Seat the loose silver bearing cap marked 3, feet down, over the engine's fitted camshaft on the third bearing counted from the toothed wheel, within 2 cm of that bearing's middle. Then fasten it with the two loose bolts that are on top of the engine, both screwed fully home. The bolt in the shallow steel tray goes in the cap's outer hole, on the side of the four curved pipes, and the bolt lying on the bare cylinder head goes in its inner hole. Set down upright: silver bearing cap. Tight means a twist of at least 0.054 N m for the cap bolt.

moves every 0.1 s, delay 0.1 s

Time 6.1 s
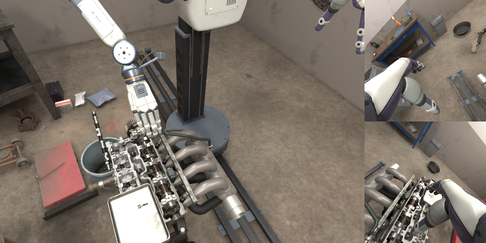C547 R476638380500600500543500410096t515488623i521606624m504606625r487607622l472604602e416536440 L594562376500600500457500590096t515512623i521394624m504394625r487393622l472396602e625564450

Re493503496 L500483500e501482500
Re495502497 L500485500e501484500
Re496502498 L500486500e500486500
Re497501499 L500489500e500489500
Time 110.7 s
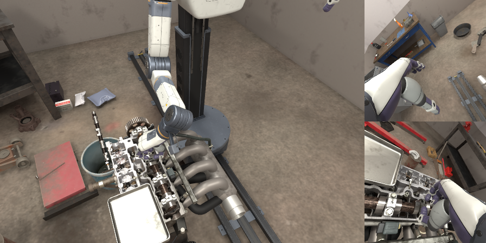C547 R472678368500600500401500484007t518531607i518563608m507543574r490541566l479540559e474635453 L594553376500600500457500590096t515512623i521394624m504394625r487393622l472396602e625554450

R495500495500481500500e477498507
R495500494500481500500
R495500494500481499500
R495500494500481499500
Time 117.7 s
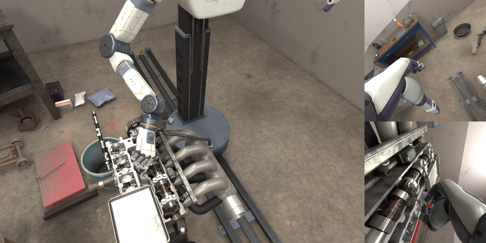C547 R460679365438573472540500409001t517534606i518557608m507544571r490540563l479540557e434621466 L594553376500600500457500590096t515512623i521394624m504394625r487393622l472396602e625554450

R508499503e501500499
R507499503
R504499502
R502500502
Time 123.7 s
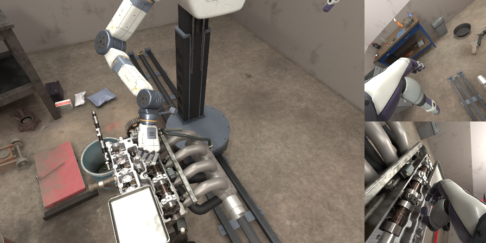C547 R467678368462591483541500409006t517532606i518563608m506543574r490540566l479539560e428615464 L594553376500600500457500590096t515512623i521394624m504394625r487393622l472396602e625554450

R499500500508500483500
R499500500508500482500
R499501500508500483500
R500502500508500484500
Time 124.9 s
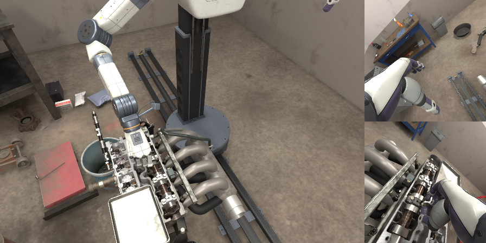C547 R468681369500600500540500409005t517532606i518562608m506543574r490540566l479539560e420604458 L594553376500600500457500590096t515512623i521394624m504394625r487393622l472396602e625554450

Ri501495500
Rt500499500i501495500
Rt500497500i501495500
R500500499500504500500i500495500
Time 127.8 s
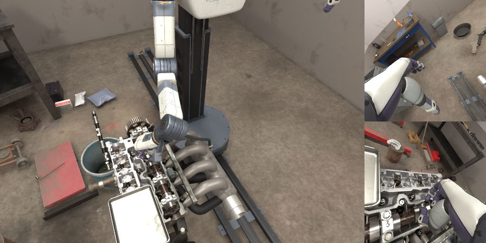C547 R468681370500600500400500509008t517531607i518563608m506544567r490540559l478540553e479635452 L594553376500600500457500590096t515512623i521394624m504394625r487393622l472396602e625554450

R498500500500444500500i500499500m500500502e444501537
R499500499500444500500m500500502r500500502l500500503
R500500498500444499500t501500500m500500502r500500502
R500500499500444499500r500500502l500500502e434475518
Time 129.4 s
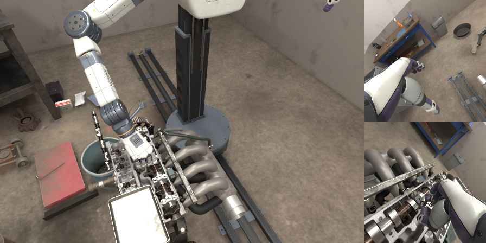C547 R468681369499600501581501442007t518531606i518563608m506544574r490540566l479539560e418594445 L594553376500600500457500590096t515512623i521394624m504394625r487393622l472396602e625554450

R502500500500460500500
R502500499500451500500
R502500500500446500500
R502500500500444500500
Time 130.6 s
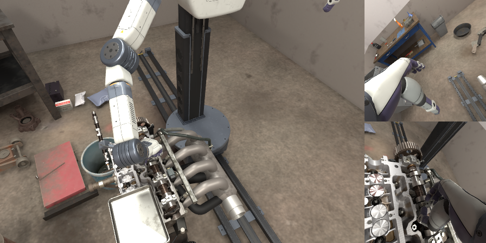C547 R470681369501600500531499595007t518531606i518563608m506544574r490540566l479539560e451602416 L594553376500600500457500590096t515512623i521394624m504394625r487393622l472396602e625554450

hold
hold
Rt500505500i501495500
hold
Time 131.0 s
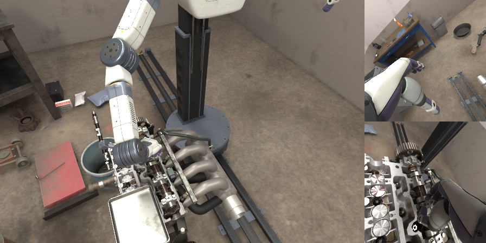C547 R469681369500600501531499595006t518532606i518562608m506544574r490540566l479539560e452602416 L594553376500600500457500590096t515512623i521394624m504394625r487393622l472396602e625554450

Ri501495500
Ri500495500
R500501500500501500500t500497500i500495500
R500501500499505500500t500498500i500498499
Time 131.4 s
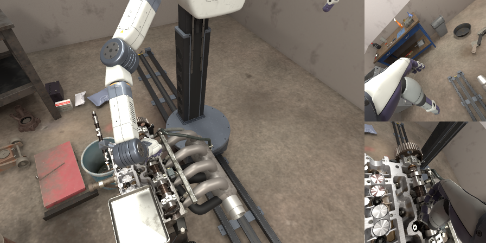C547 R469681369500600501532499595000t518535606i518557609m506544574r490540566l479539560e452602416 L594553376500600500457500590096t515512623i521394624m504394625r487393622l472396602e625554450

R500501499499523500500t500502498i501497497m500500498r500500499l500500498
R499501498500542500500m500500497r500500497
R498501498500553500500t500504499i500496499m500500497l501500497e467502524
R498501498500556500500i500496499m500500497r500500497
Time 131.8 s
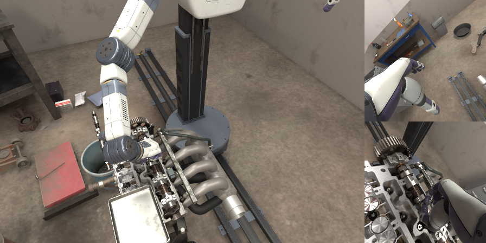C547 R469681369499600500574500568000t517535605i519556607m506544571r490540563l479539558e443603422 L594553376500600500457500590096t515512623i521394624m504394625r487393622l472396602e625554450

R497500499500556500500m500500497r500501498l501501498
R497501499500557499500t501503499i501496498m500500497r500501498l500501498
R497501500499557499500t501504498i501495497m500500497r500501498l500500498e458491541
R497501500499555500500t501506498i501493497m500500497r500501497l500500498
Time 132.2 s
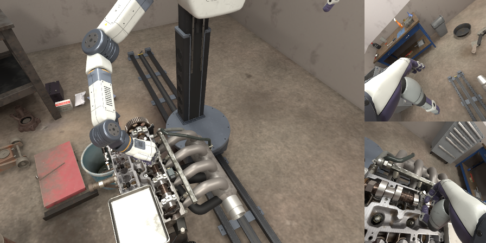C547 R469681368499600500600501494000t517535606i519556607m506544568r490541561l479540555e427601438 L594553376500600500457500590096t515512623i521394624m504394625r487393622l472396602e625554450

R497501501500547500500l500501498
R497501501500538499500t502507497i502492496m500501498r500501498l500501498
R498502501499534500500m500501498r499501498l500501498
R498502501499531500500m500501498
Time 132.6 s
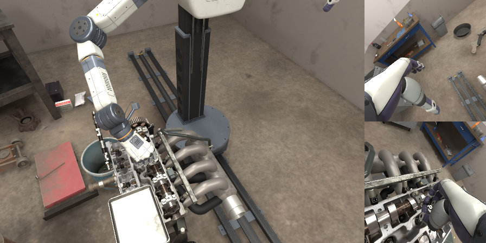C547 R468681368499600500579501439000t518536606i520556608m506545565r490542558l478541552e418594446 L594553376500600500457500590096t515512623i521394624m504394625r487393622l472396602e625554450

R499502502500528500500m500500498r500501498e492492507
R500502503500527499500
R501502503500527499500
R502502503500530500500
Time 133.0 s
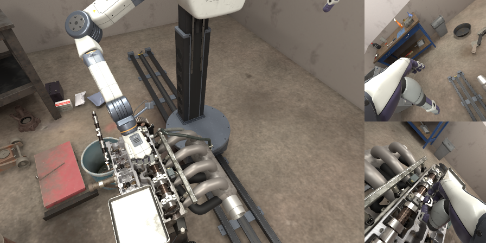C547 R468681368500600500550500413000t518536606i520555608m506545563r490543556l478541552e416595451 L594553376500600500457500590096t515512623i521394624m504394625r487393622l472396602e625554450

R501502502500537501500
R500502502500545501500
R500502502500551500500
R501502502500555500500
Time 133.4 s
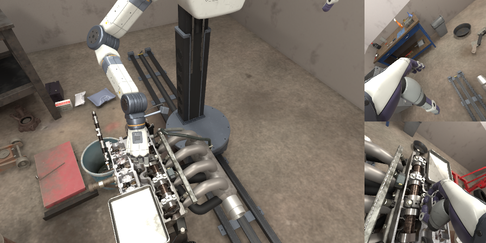C547 R467681369501600500491500400000t517535606i520555608m506545563r490543556l478541552e431618466 L594553376500600500457500590096t515512623i521394624m504394625r487393622l472396602e625554450

R501502502500556501500
R502502502500556501500
R502502501501556501500e567525482
R502502501501557501500
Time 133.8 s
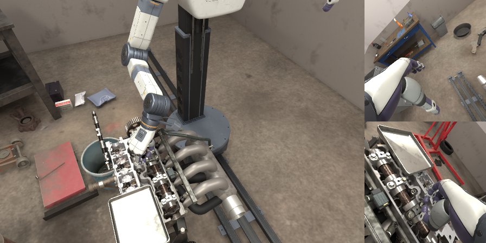C547 R467681370501600500423500437000t517535606i520555608m506545563r490543556l478541552e458634465 L594553376500600500457500590096t515512623i521394624m504394625r487393622l472396602e625554450

R503501500501557501500
R503501500501556501500e556500462
R503501499501556500500
R503501499501553500500
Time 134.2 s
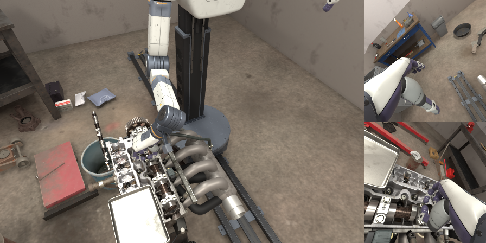C547 R468681370501600500401501512000t517535606i520555608m506545563r490543556l478541552e481635450 L594553376500600500457500590096t515512623i521394624m504394625r487393622l472396602e625554450

R503501499501534501500
hold
hold
R501501498500500500500
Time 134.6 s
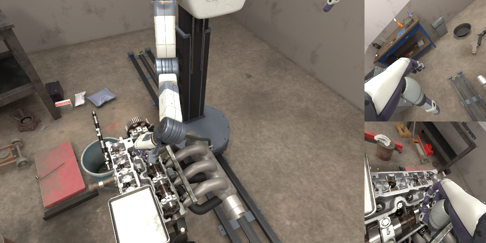C547 R468681371500600500409500541000t517535606i520555608m506545563r490543556l478541552e487632443 L594553376500600500457500590096t515512623i521394624m504394625r487393622l472396602e625554450

hold
Rt502506498i500494497l500500499
Rt501502499i500498499l500500499
Rt500499500i500501500l500500501
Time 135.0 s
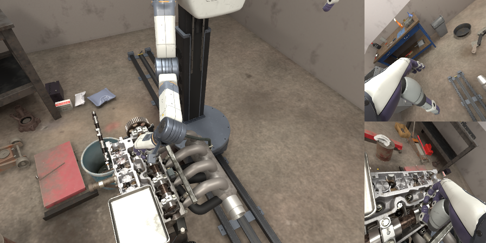C547 R468681371500600500409500541000t517535606i520555608m506545563r490543556l478541551e487632443 L594553376500600500457500590096t515512623i521394624m504394625r487393622l472396602e625554450

Rt500496501i500503500l500500501
R501500499500496500500t500494502i500505500
R499499499500477500500t500497500
R498499500500457500500i500504500m500500501r500499501e466512533
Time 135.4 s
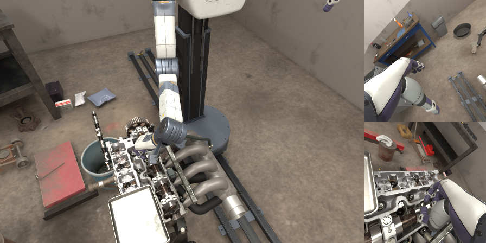C547 R468681370500600500404500529007t517531607i520560608m506545563r490543556l478541552e485633446 L594553376500600500457500590096t515512623i521394624m504394625r487393622l472396602e625554450

R498499501500446500500i499503500m500499505r500498504l501498503
R498499501500444500500m500498507r500499503l500499503
R499500500500444500500i498501500m500499507r500499507l501499506e443496535
R500501499500444500500m500500506l501499504
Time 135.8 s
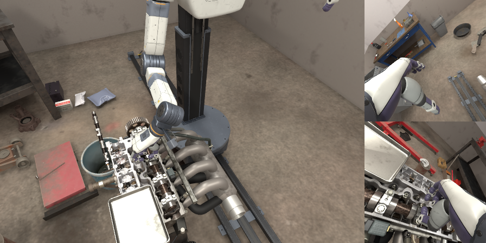C547 R468681370499600500412500453006t517531606i519563608m506543570r490541560l478540555e465635462 L594553376500600500457500590096t515512623i521394624m504394625r487393622l472396602e625554450

R500500498500444499500l501499504
R499500499500444499500m500500503r500500502e433471514
R499499499500444499500r500500502
R500499499500445499500
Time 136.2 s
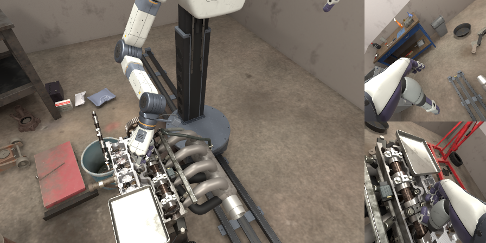C547 R468681369499600501472501404007t517531606i518563608m506543574r490541565l479539559e439624468 L594553376500600500457500590096t515512623i521394624m504394625r487393622l472396602e625554450

R501499498499447499500
R501500498500451498500
R500500499500458498500
R498499498500467499500
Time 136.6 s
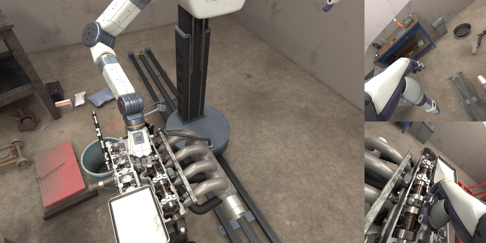C547 R469681369499600501546501411007t517531606i518563608m506543574r490541566l479539559e419602456 L594553376500600500457500590096t515512623i521394624m504394625r487393622l472396602e625554450

R498499498500472499500
R498498498500475499500
R498499498500475500500
R499499498500472500500
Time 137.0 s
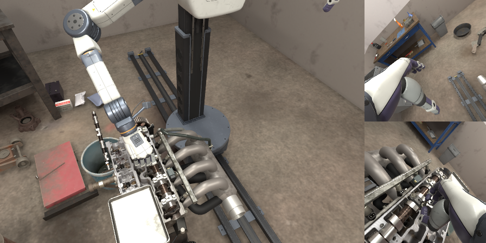C547 R468681369499600501572501430007t517531606i518563608m506543574r490541566l479539559e416590445 L594553376500600500457500590096t515512623i521394624m504394625r487393622l472396602e625554450

R501499499500469499500e512520498
R501499499500467499500
R502500500500460499500
R502500499500451500500
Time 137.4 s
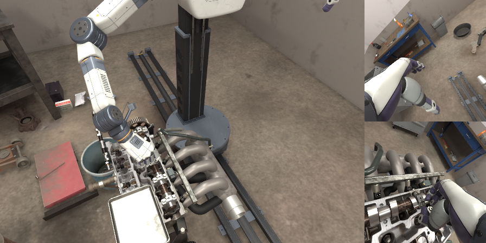C547 R468681369500600500598500481007t517531606i518563608m506543574r490541566l479539559e423599442 L594553376500600500457500590096t515512623i521394624m504394625r487393622l472396602e625554450

R502500500500445500500
R501500500500444500500
R501500501500444501500
R501501501500444501500
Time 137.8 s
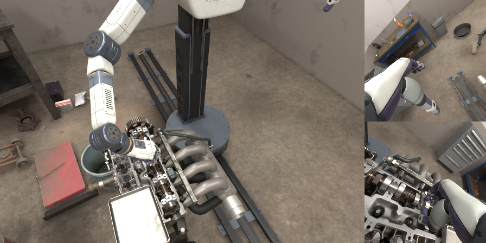C547 R469681369501600499587499549007t517531606i518563608m506543574r490541566l479539559e438603427 L594553376500600500457500590096t515512623i521394624m504394625r487393622l472396602e625554450

R500501501500444501500
R500501501500445502500
R499501501500461502500
R498500500501483502500
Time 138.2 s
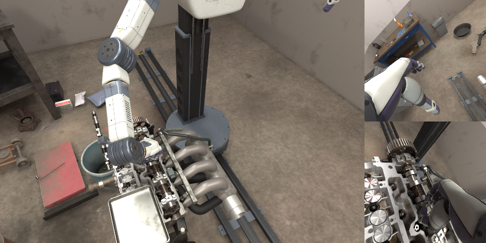C547 R470681369501600500534500594007t517531606i518563608m506543574r490541566l479539559e451602417 L594553376500600500457500590096t515512623i521394624m504394625r487393622l472396602e625554450

hold
hold
R500501500
hold
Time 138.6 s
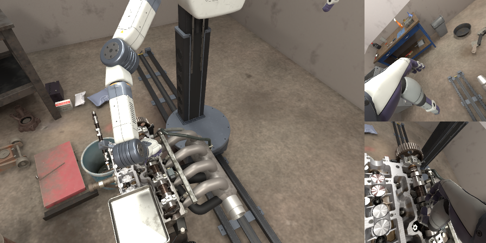C547 R469681369500600500531500595007t517531606i518563608m506543574r490541566l479539559e452602416 L594553376500600500457500590096t515512623i521394624m504394625r487393622l472396602e625554450

Rt500505500i500495500
hold
Ri501495500
Ri501495500
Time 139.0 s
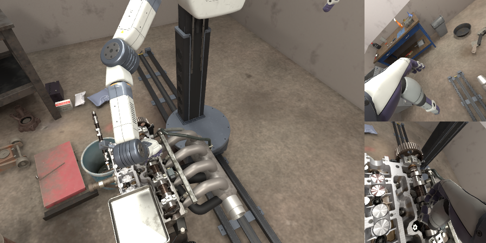C547 R469681369500600500531500595000t517535606i518558608m506543574r490541566l479539559e452602416 L594553376500600500457500590096t515512623i521394624m504394625r487393622l472396602e625554450

R500500500500501500500t500496500i500497500
Rt500499499i500498498m500501499
R500501500499509500500t501501498i501497497m500500498r500500498l500501498
R500501499499529500500t501504499i501496498m500500497r500500497l500500498e484500509
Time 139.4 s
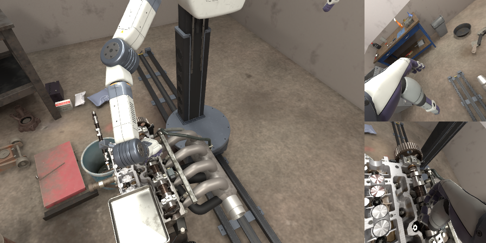C547 R469681369500600500536500593001t517535605i519557607m507543573r490541566l479539559e451602417 L594553376500600500457500590096t515512623i521394624m504394625r487393622l472396602e625554450

R499501498500547500500m500500497l500500497
R498501498500554500500m500500497r500500497l500500498
R497501499500556499500t500503499m500500497l500501498
R497501499500557499500i500496499r499501498e455498539
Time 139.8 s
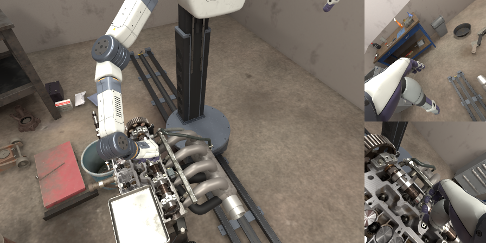C547 R469681369499600500588500547000t517535606i519556607m507543569r491541562l478540556e438603427 L594553376500600500457500590096t515512623i521394624m504394625r487393622l472396602e625554450

R497501499500556500500t501504498i501495498m500501498r499501498l500501498
R497501500499556500500m500501498r500501498
R497501500499553499500t501505498i501494497m500501498r500501498l500501498
R498501501500543499500i501493496m500500497r500501498
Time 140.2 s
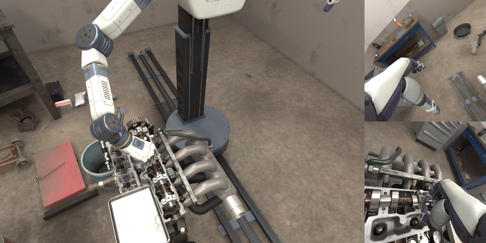C547 R469681368499600500595501470000t517536606i519556608m507544567r490542559l478541554e422599442 L594553376500600500457500590096t515512623i521394624m504394625r487393622l472396602e625554450

R498501501500535500500t501506497r500501498l500501498
R498501501499532500500i501492496m500500498r500501498
R498501501499530500500m500501498r500501498
R499501502500527500500l501500499e494493506
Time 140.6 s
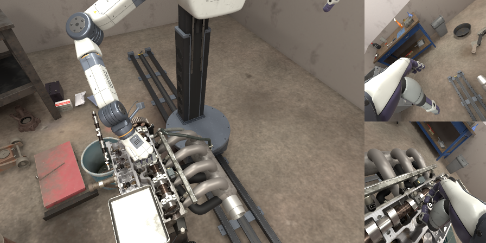C547 R468681368500600500571500429000t518536606i519556608m507545564r490543557l478542552e416592446 L594553376500600500457500590096t515512623i521394624m504394625r487393622l472396602e625554450

R500501502500525500500
R500502502500525500500
R501502502500529500500
R501502502500537500500
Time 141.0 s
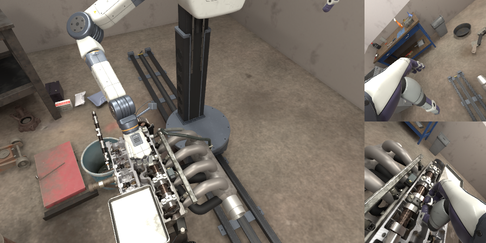C547 R468681369500600500540500408000t517535606i519555608m507545563r490543556l479542551e417599454 L594553376500600500457500590096t515512623i521394624m504394625r487393622l472396602e625554450

R500502502500545500500
R500501502500551501500
R500501502500555501500
R501502502500556501500
